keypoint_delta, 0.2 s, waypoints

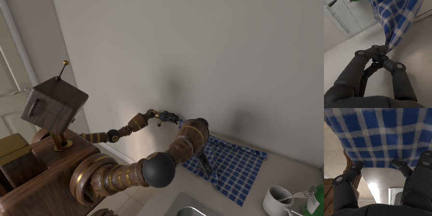R 141 639 596, -13 99 -7, 77 6 -63, 68, tips 0 -45 145, 23 99 132, 0 40 147, -23 103 129. L 103 617 1008, 88 0 -47, 24 86 44, 0, tips 0 -2 141, 23 13 140, 0 -14 150, -23 12 140. Camera 1569, -1 45 89, 100 2 0

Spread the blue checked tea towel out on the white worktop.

R503502496494499504505500495t500501500i500504496m500508501r500500500 L501500499t500484489i500500500m500524489r500500500
